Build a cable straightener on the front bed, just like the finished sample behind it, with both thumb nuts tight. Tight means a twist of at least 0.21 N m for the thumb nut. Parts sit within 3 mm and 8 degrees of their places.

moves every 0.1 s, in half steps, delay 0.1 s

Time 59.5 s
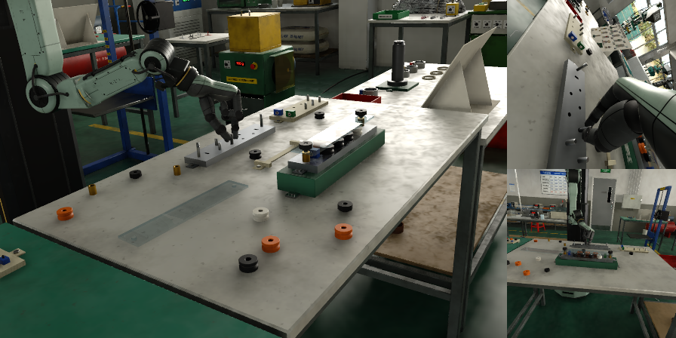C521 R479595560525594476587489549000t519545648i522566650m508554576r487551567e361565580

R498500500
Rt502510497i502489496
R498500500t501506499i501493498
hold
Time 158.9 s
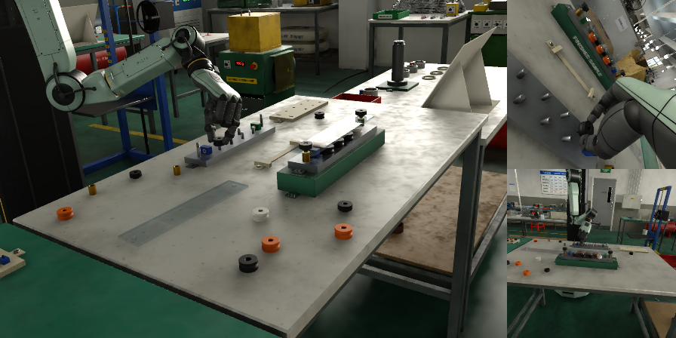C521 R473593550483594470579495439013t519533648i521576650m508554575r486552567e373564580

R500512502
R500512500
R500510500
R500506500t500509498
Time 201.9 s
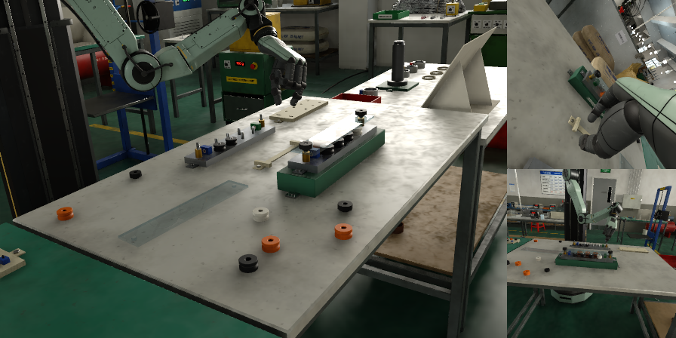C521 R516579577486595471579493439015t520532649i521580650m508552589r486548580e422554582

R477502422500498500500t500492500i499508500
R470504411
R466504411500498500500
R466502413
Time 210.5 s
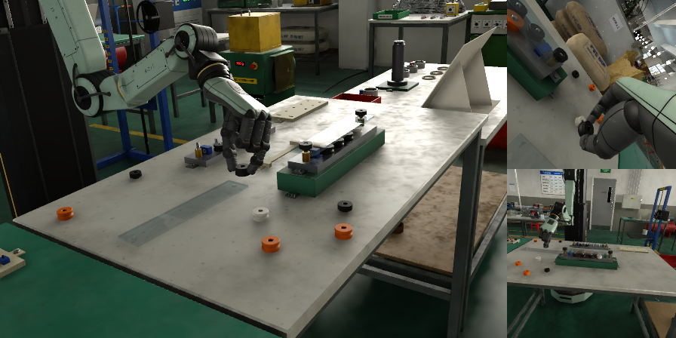C521 R490584479487594470583494444012t518533649i521575650m508554575r486552568e401561552

R499504593
R499502593502502502500
R499502593
R499504593502502502500
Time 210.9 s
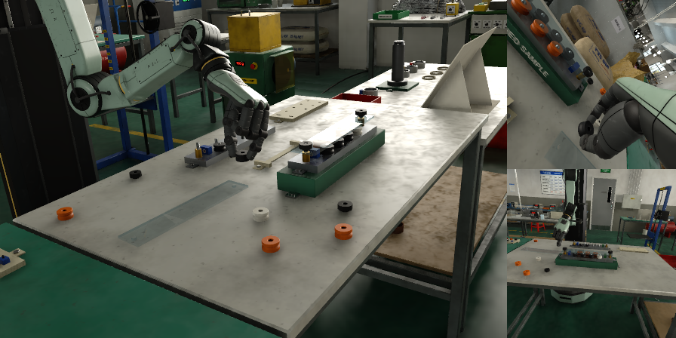C521 R490584500486594470582494443012t518533649i521575650m508554575r486552568e396563559

R500502591502504500500
R500502591
R501500593502502502500
R499502593
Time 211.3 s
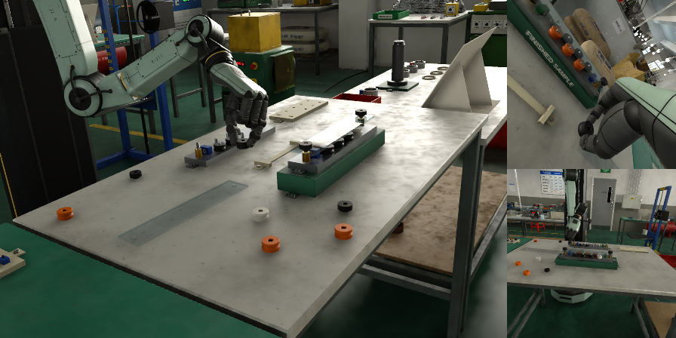C521 R489585520486595471581494442012t518533648i521575650m508554575r486552568e392564563

R499502595502502502500
R499502595
R497502595502502502500
R495502593
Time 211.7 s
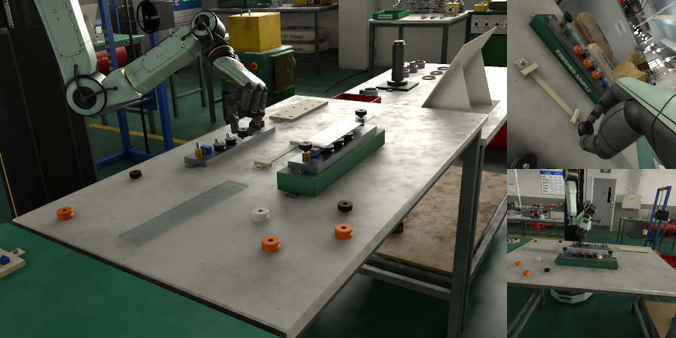C521 R489585541485595471580494441012t518533648i521575650m508554575r486552568e391564566

R496502589502502502500
R498504585502504502500
R498510575
R499516559
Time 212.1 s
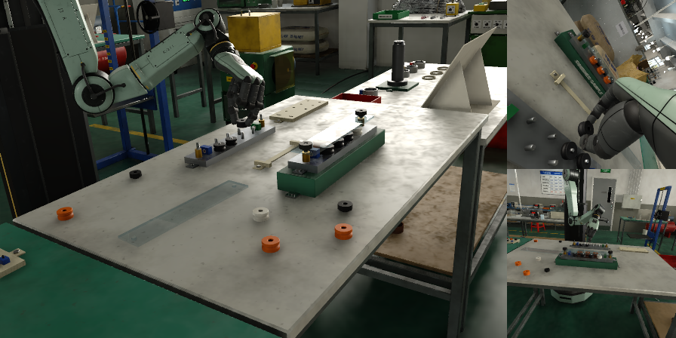C521 R488585561484595472579495439012t518533648i521575650m508554575r486552568e394564570

R499520530
R501522508
R500518500t503518495i503482494
R498512498t503512497i502488497r500500499
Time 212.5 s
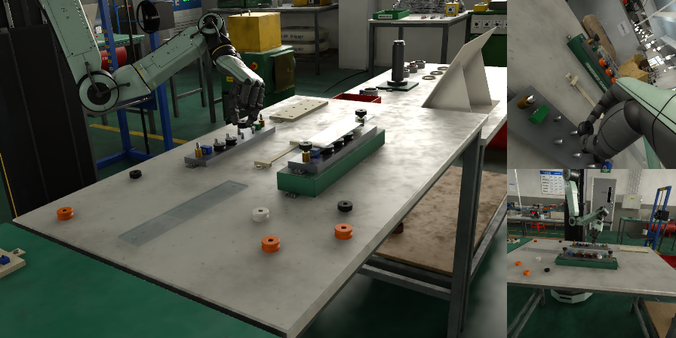C521 R488589569484595472579496439012t518533648i521575650m508554575r486552568e395563571

R498506500502500500500t502510498i501490498
hold
hold
hold
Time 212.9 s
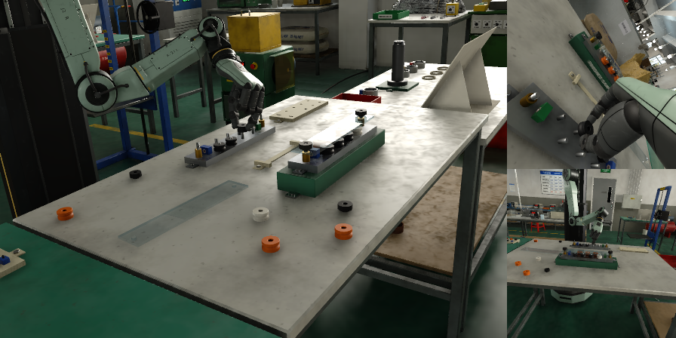C521 R487591569484595473579496439013t519533649i521576651m508554575r486552567e394564571

hold
R498502500
R498504500
R498504500
R498504500
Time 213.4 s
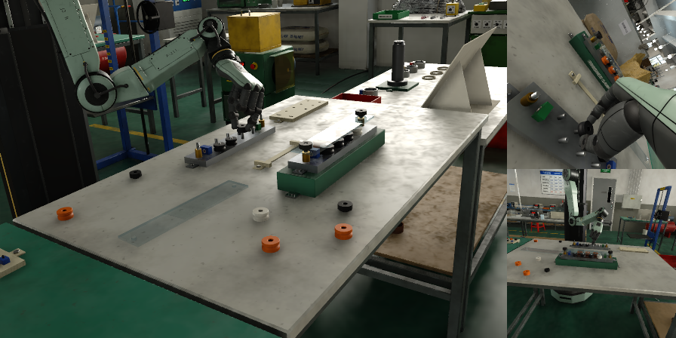C521 R487591569484595473579496439013t519533649i521576651m508554575r486552567e393564571

R500504500
R500504500
hold
hold
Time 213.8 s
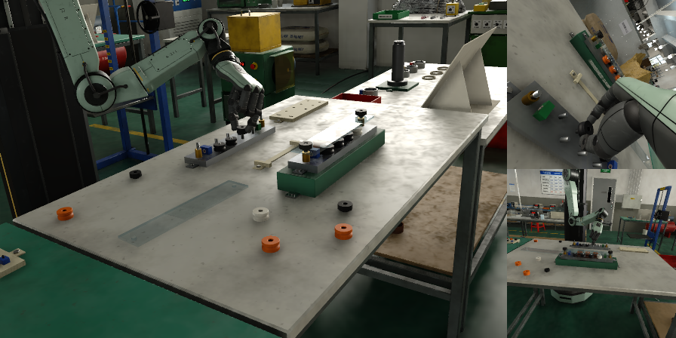C521 R487592569484595473579496439013t519533649i521576651m508554575r486552567e393564571

hold
R500504500
R500506500
R500506500
R500506500
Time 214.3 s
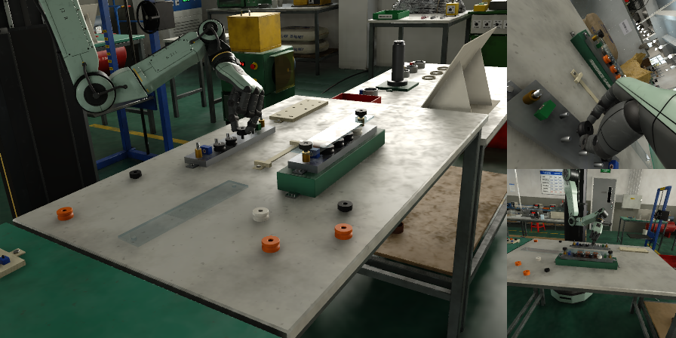C521 R487593569483595473579496439013t519533649i521576651m508554575r486552567e393564571

hold
hold
hold
R502506502
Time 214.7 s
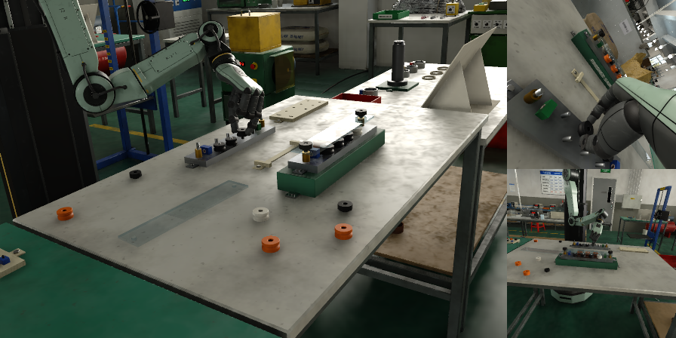C521 R487594569483595473579496439013t519533649i521576651m508554575r486552567e393564571

R502512502
R500512500
R498510498
R498506498
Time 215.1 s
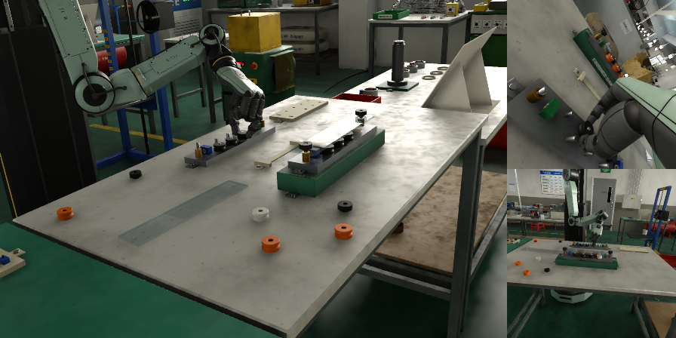C521 R487596569483595473579496439013t519533649i521576651m508554575r486552567e392564571

hold
R500502500t500513497i502487496r500500501
Rt501515496i503485495
Rt501517496i503483495
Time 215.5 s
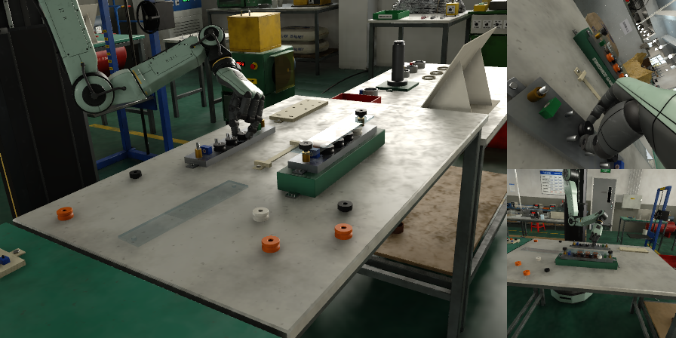C521 R487597569484595473579496439013t518533649i521575651m508554575r486552567e392564570

Rt501514497i502487496
R500500500t501505499i500496499
R500498500t501500500i499500500
Rt501499500i500501500
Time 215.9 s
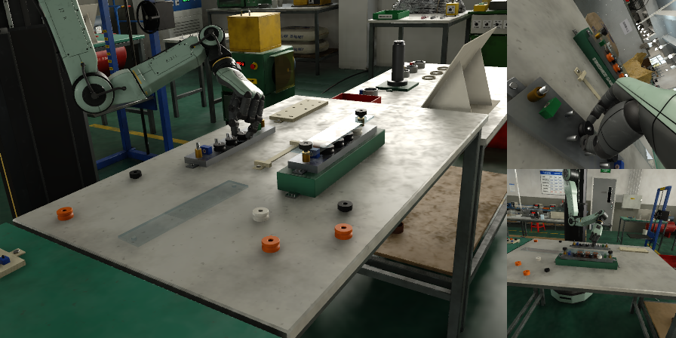C521 R487597569484595473579496439013t518532649i521576651m508554575r486552568e392564570

R500498500t500499500i500501500
R498498500t500499500
R498496500t500497500i499503500
R500492500t501493499i499508499m500498503r500498503
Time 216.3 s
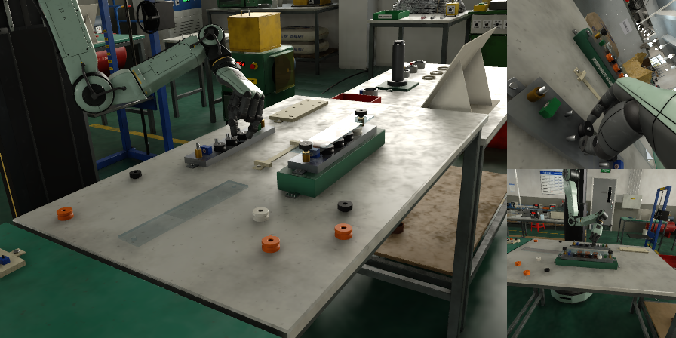C521 R487596569484595473579496439016t518530649i521577651m508554575r486552568e392564570

R500488500t501494500i499509499m500499505r500497507
R500484500t501497500i499506499m500499511r500497508
R502482500t501501500i500502500m500500510r500498507
Rr500499505
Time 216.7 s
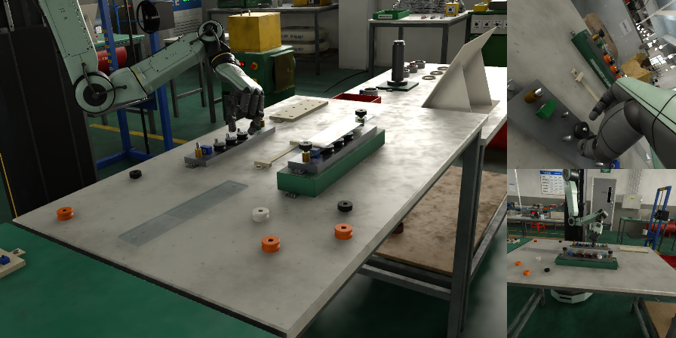C521 R487593569484595473579496439025t519524649i519586650m508552583r486549575e392564571

R500496498t500502500
Ri500499500m499500502r500500502
hold
Rt500497500i500502500
R501488490t500497500
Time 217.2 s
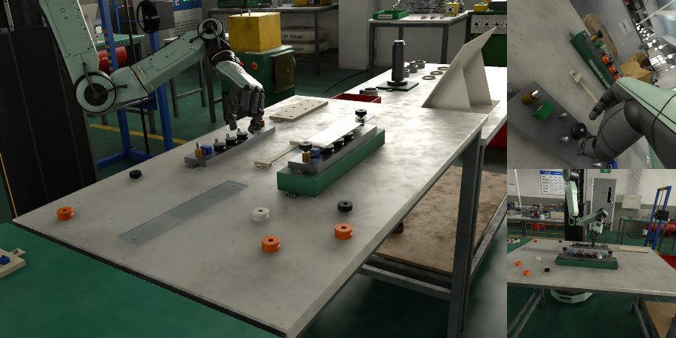C521 R487592569484595473579496439023t519527649i520586650m508552589r486548579e393564571

R501474476
R502464464500498500500
R502462449
R502478431498498500500
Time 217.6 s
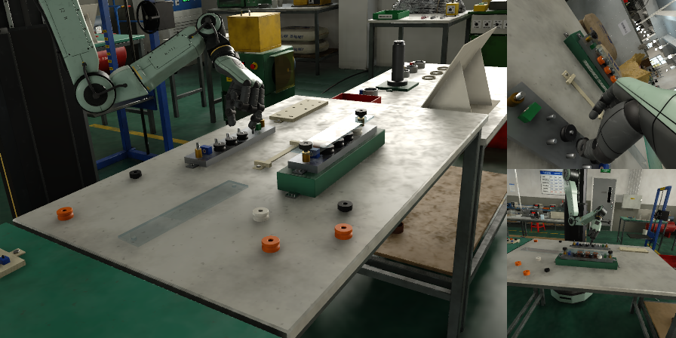C521 R487587564484595473579496439027t519524649i520588650m508552589r486548579e393564570

R500496415498496498500
R500502409498496498500
R501500407498496498500
R502498409498496498500
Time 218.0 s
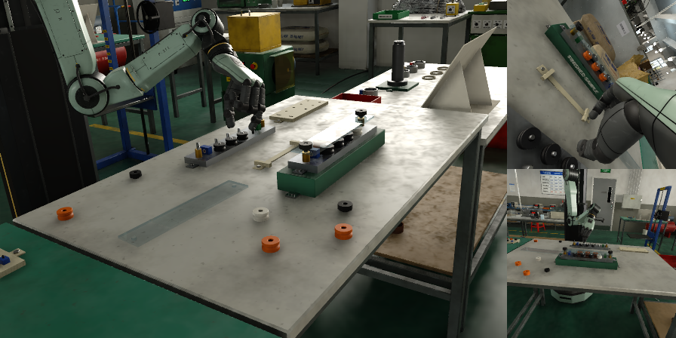C521 R488585546485595472581496441027t519524649i520588650m508552589r486548579e391564567

R502496411498496498500
R502500409498496498500
R501502407498496498500
R501500407498496498500
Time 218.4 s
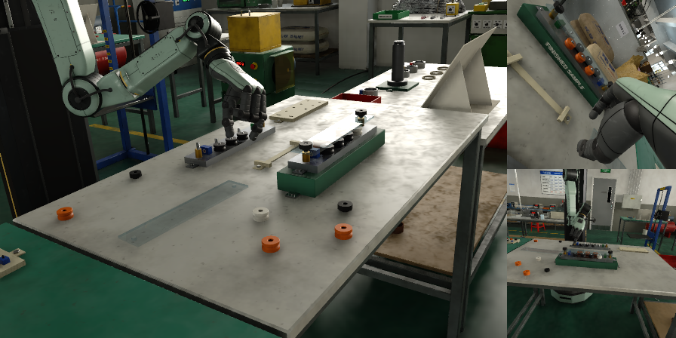C521 R488584526486595472583495444027t519524649i520588650m508552589r486548579e390564564

R503498407498496498500
R504498409496496498500
R502500409496496500500
R503500407498496498500
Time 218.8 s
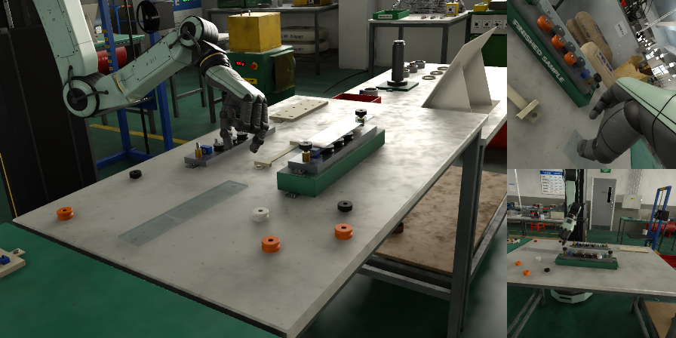C521 R488584505487595470584495446027t519524649i520588650m508552589r486548579e393564561

R508502409498496498500
R520500413498494498500
R535500417
R541502417498496498500
